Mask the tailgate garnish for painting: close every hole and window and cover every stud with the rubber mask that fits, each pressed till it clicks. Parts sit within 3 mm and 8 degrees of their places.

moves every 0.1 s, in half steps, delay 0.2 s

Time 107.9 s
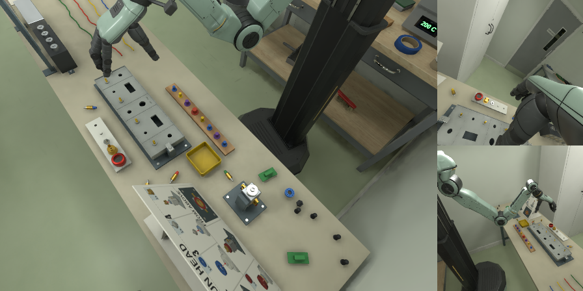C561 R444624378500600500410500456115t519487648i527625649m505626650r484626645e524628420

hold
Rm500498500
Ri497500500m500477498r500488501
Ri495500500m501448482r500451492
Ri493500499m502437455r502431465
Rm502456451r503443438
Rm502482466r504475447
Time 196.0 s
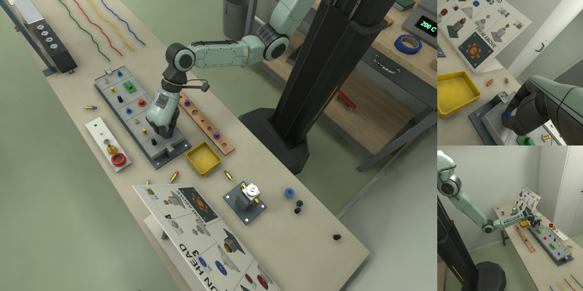C561 R463686360497600495449494414000t519543648i522567650m508554576r487552568e550646429

R500504500t500499500i500501500
R500500500
R500496500t500499500i500500499
R500490500t500499500i500501500
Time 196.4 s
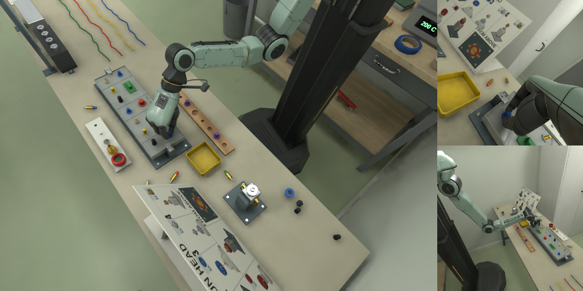C561 R463686360498600496449495414002t519541649i522569650m508554576r487552568e550646429

R504472499t500495500i499505500m500500501r500500501
R516456497t501491500i499510500m500500502r500498505
R553456490i499509500m500499509r500497508
R592464482t500496500m500499506r500497508
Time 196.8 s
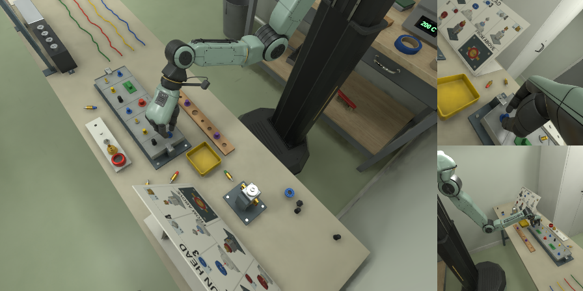C561 R464682359497600496449495414006t519538649i521572650m508554576r487552569e550646429

R616480477t500499500m500497506r500499506
R628494475m500498505
R630502475r500500502
R630504475
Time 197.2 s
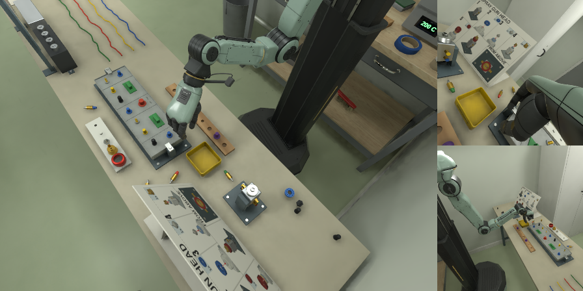C561 R484675355497600496449495414015t519532649i520580650m509551584r487548578e561649431

R630502477m499501502
R630500477
R628502475m500501501
R625504474m500501501
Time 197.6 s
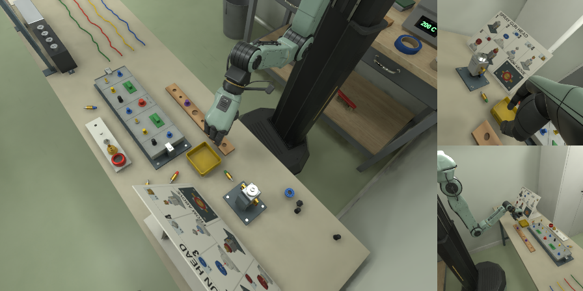C561 R513675350497600496449495414015t519532649i521580650m508551588r487548579e577653439

R618502467m500501501
R612502458
R605504443
R597504424
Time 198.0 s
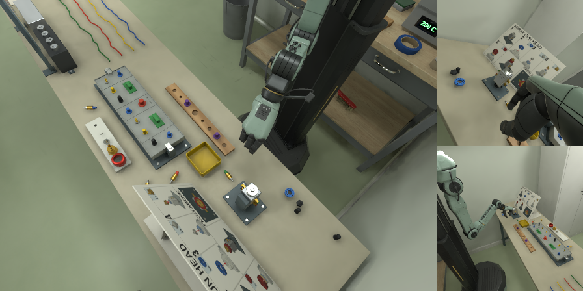C561 R540675343496600496449495414015t519532649i521580650m508552589r487548579e585654446

R590500409
R584498400
R582498396
R584498396
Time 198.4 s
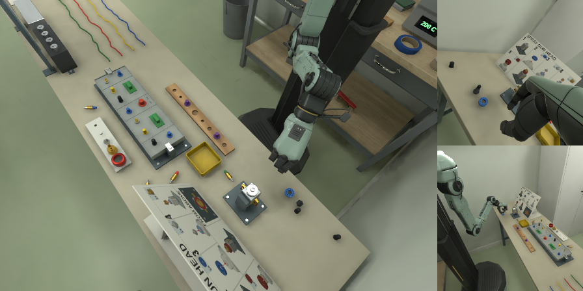C561 R561676326497600496449495414015t519532649i521580650m508552589r487548579e584653437

R583498394
R581500394
R579500395
R580502397
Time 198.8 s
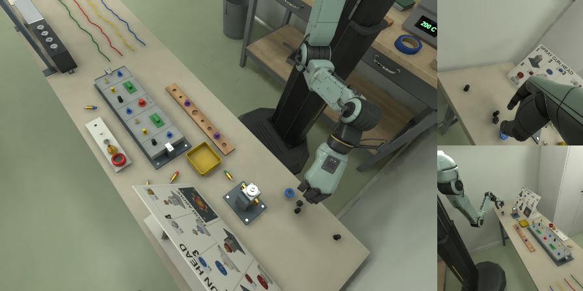C561 R580676302497600497449495414015t519532649i521580650m508552589r487548579e587649416

R570518409
R555544428
R543562447
R525570471
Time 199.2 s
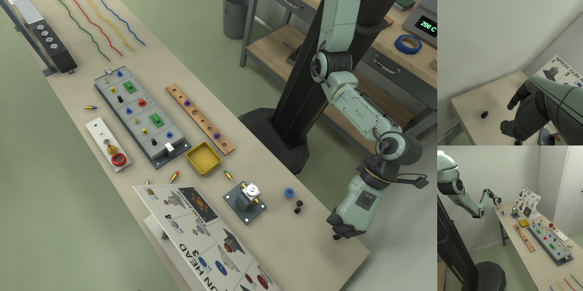C561 R598681279497600497449496414015t519532649i521580650m508552589r487548579e596638393

R508572488
R497560496
R496540501
R496520503
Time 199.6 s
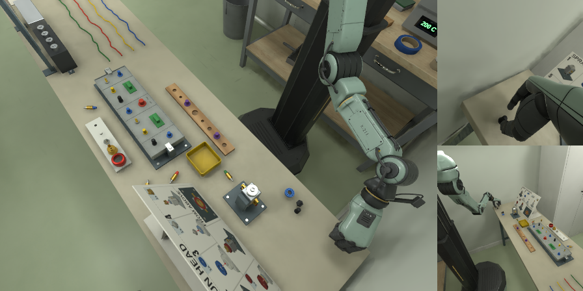C561 R602694275497600497449496414015t519532649i521580650m508552589r487548579e598635389

hold
hold
hold
hold
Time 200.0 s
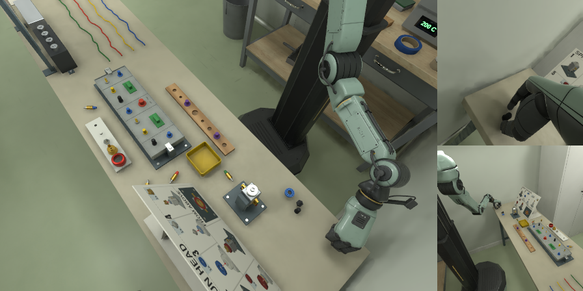C561 R601698275497600496449495414015t519532649i521580650m508552589r487548579e597635390

Rt500501500i500499500
R498500502t500504500i500495500
Rt500505500
Rt500505500i500494500
Rt500504500i501494500
Rt500504500i501494500
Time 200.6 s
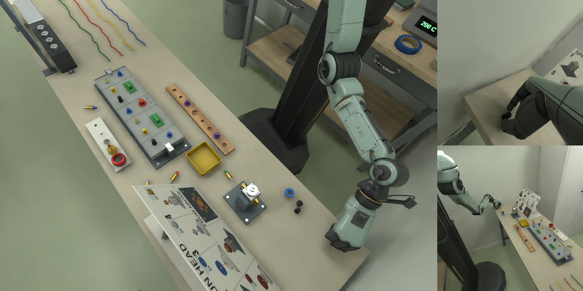C561 R601698276497600496449495414009t519536649i521576650m508552589r487548579e597635390

Rt500504500i501494500
Rt500504500i501494500
Rt500503499i500496499
R500498502t501509497i501490496m500500497r500501498
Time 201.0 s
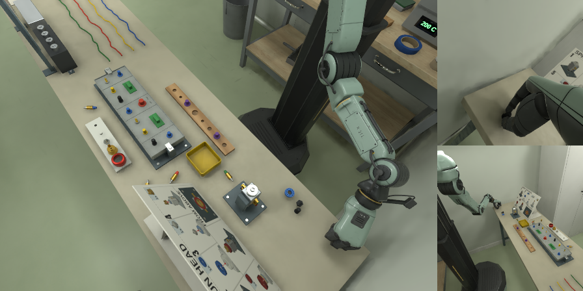C561 R601698275497600496449495414002t519540649i522569651m508552590r487548579e597635390

R500494502t502516494i503485493m500500496r500500496
R500486500t502518494i503483493m500500496
R500468500m500500496r500500497
R498448502m500500496r500500497
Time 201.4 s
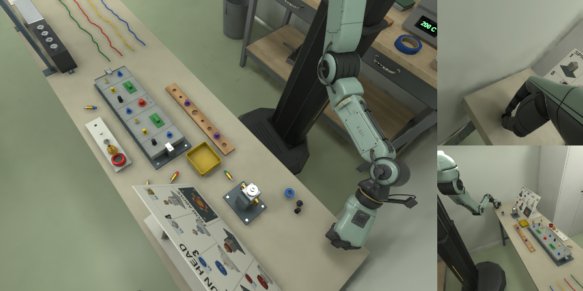C561 R601697276497600496449495414000t520541648i522568650m508552586r487549576e597636390

R490424512m500500496r500500497
R477412527m500500496r500501497
R451430550m500500496r500501497
R428456571
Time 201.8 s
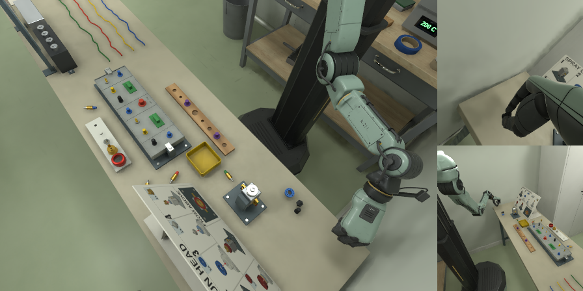C561 R600683277497600495449494414000t519541648i522568650m508552581r487549573e597637392

R417480586m500501497r500501497
R410494593
R409502597502500502500
R409502597m500501499r499502499
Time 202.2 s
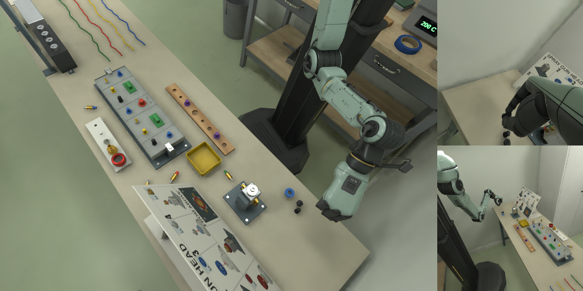C561 R584675293498600495450494414000t519541648i522568650m508553577r487550569e591644404

R409500597
R407498598
R409500597
R409502597
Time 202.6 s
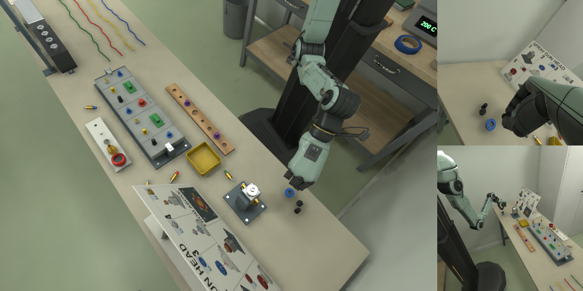C561 R564674315497600495450494414001t519541648i522568650m508554576r486552568e584651423

R409502597
R407502596
R405502586
R402502574
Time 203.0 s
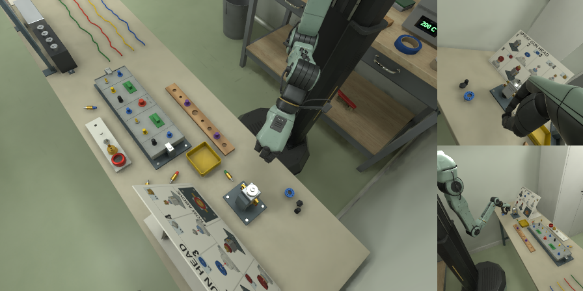C561 R542674339497600495450494414001t519541648i522568650m508554576r486552568e584654443

R396502561
R387502548
R379500538
R374500531
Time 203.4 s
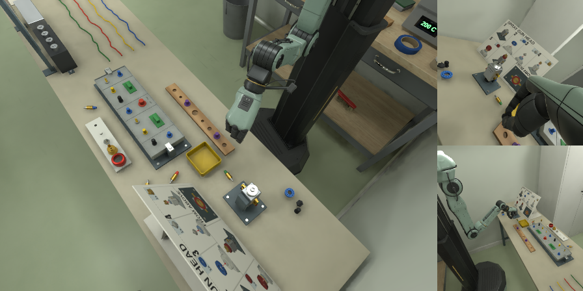C561 R522674352498600495450494414001t519541648i522568650m508554576r486552568e584654445

R371500527
R371498527
R373498527
R373498529
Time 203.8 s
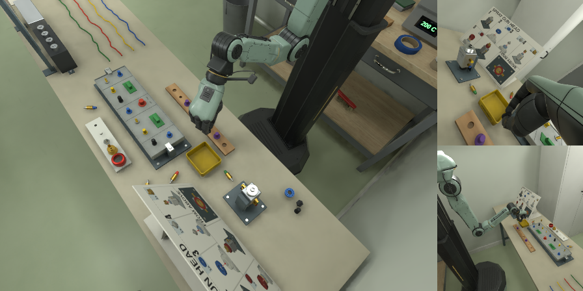C561 R490674360498600495450495414001t519541648i522568650m508554576r486552568e568652435

R372498531
R373500529
R375500526
R379498526
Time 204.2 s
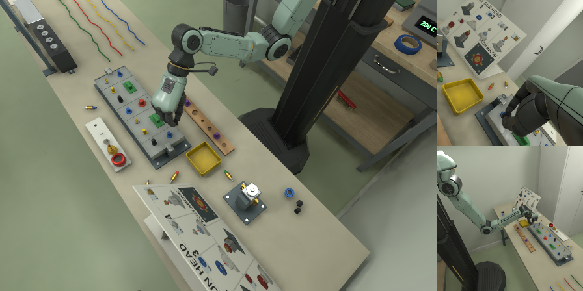C561 R462674366498600496450495414001t519541648i522568650m508554576r486552568e549645431

R390500523
R408504520
R434510515
R461516508
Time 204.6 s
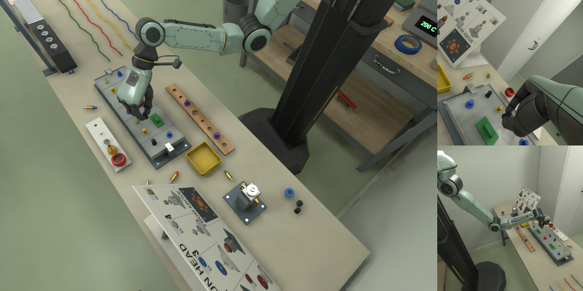C561 R440674371498600496450495414001t519541648i522568650m508554576r486552568e534638429

R482516501
R496508499
hold
hold
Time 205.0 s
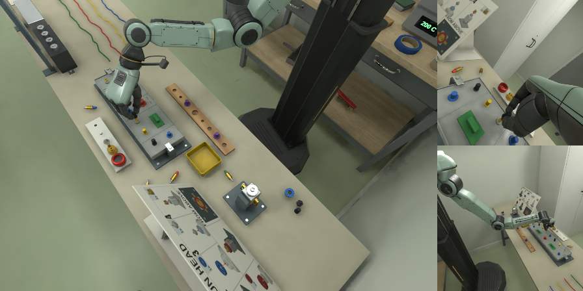C561 R432677373498600496450495414001t519541648i522568650m508554576r486552568e526632429

hold
R500508498
R500514498
R500516500
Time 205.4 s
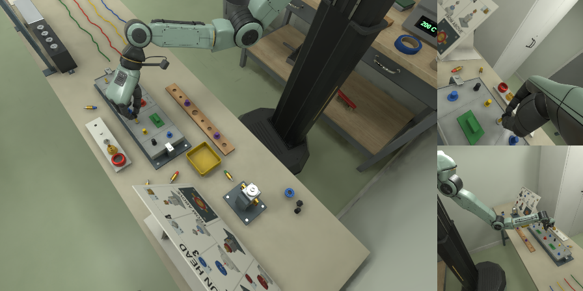C561 R432677373497600496450495414001t519541648i522568650m508554576r486552568e526632429

R500516500
R500516500
R500514500
R500514500
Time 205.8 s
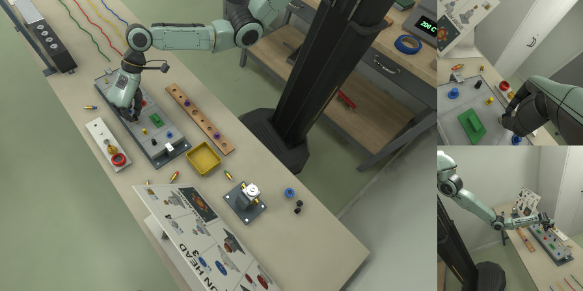C561 R432682373497600496450495414001t519541648i522568650m508554576r486552568e526633429

R500516500
R500516502
R500514502t503518494i503484494
R500516502
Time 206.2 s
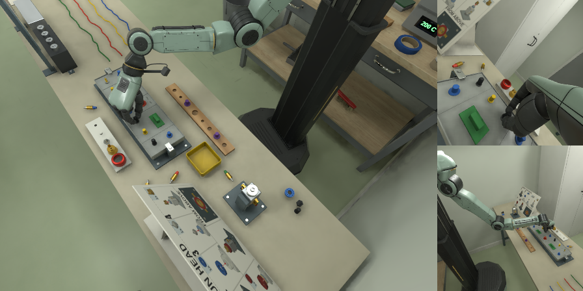C561 R432685373497600496450495414001t519541648i522568650m508554576r486552568e526633429

R502520502
R502520502
hold
hold
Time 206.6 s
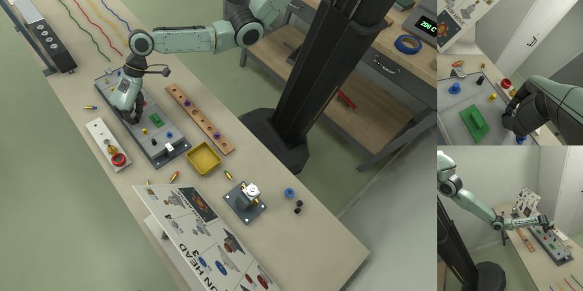C561 R432685373496600495449494414001t520542648i522568650m508554576r486552568e526633429

R502514500t502509498i501492498
R502508500t500501500i500499500
R502504500t500499500i500501500
R502500500
R500496500t500499500
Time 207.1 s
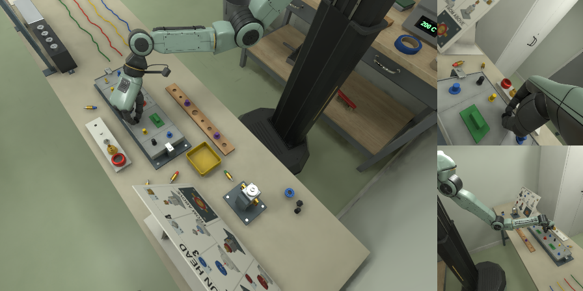C561 R432685373497600495450494414002t519541648i522569650m508554576r486552568e527633429

R500490500i500500499
R502472500500498500500t500495500i499505500m500500501r500500501
R506452497500496500500t500492500i498511499m500501504r500498505
R519428494500492500500i498510500m500498508r500499506
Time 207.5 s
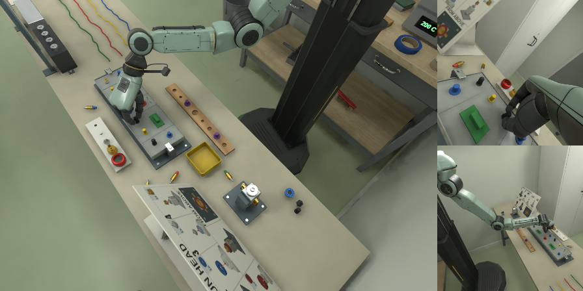C561 R432684373497600496450495414004t519539648i522571650m508554576r486552568e527633429

R542416488500486500500t500497500i499505500m500496507r500499506
R575430475500484498500m500499507r501499506
R603452466502482498500m500500506r501498505
R619478463502480498500m500501504r500498504
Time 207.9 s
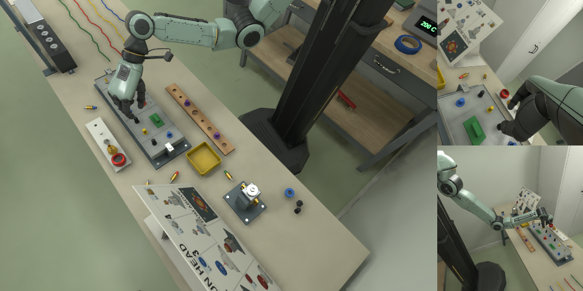C561 R441666370497600495458494410015t519532648i520581650m508551585r486550576e530635428

R623492462500480498500r500499502
R623500462500478498500m500500501
R623502460502476498500
R622502458501476496500
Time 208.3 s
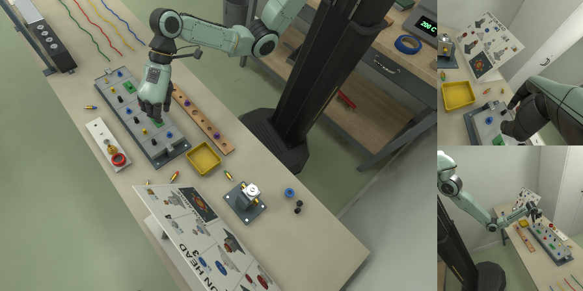C561 R464663363497600495470494405015t519532648i520581650m508552589r486548579e541641428

R622502456499476496500
R621502452500474498500
R619500450500474498500
R618500444500474498500
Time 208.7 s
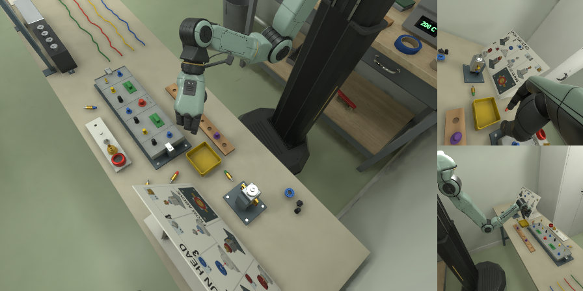C561 R494663352498600495490495401015t519532648i520581650m508552589r487548580e557648428

R616504439499474496500
R613502431499474496500
R608502426500474498500
R603502421500474498500
